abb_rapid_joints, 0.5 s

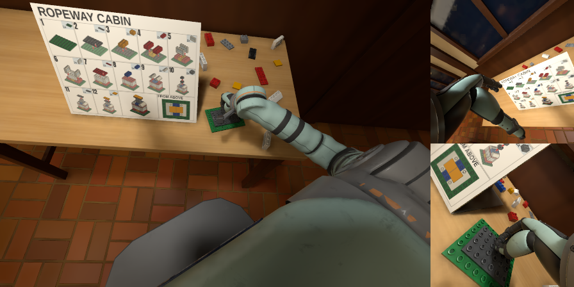R joints 9 43 -14 122 41 -91 74, 442 -305 727, 1 0 -100, 97 -23 1, 0, tips 13 39 103, 18 45 105, 4 39 103. L joints 149 49 -94 100 130 -94 109, 466 4 1180, 0 0 -100, -100 0 0, 81, tips 13 10 103, 18 -89 104, 3 -90 105. Torso joints 184. Base. Head -30 55. Camera 153 -36 1279, 32 -29 -90, -49 -87 10
T_ROB_R: MoveAbsJ [8.6,42.6,-13.7,122.4,40.6,-91.2,74.5], vmax, fine, tool0;
T_ROB_R: g_MoveTo 0.0;
T_ROB_R: Set_thumb [13.0,38.6,102.5];
T_ROB_R: Set_index [17.7,45.1,104.7];
T_ROB_R: Set_middle [3.7,38.8,103.1];
T_ROB_L: MoveAbsJ [148.9,49.0,-94.3,100.0,130.1,-94.3,108.8], vmax, fine, tool0;
T_ROB_L: g_MoveTo 80.6;
T_ROB_L: Set_thumb [12.7,10.3,103.3];
T_ROB_L: Set_index [17.8,-89.0,104.3];
T_ROB_L: Set_middle [3.4,-89.5,105.2];
Set_torso [183.9];
Set_base [0.0,0.0,0.0];
Set_head [-30.0,55.0];

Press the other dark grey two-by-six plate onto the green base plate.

T_ROB_R: MoveAbsJ [8.6,42.0,-14.9,119.8,38.6,-88.3,73.4], vmax, fine, tool0;
T_ROB_R: Set_thumb [13.5,40.5,101.8];
T_ROB_R: Set_index [17.4,41.6,103.7];
T_ROB_R: Set_middle [3.7,39.2,103.9];
T_ROB_L: MoveAbsJ [148.5,48.5,-94.3,99.1,130.0,-94.2,108.3], vmax, fine, tool0;
Set_torso [182.9];
Set_head [-29.9,54.9];
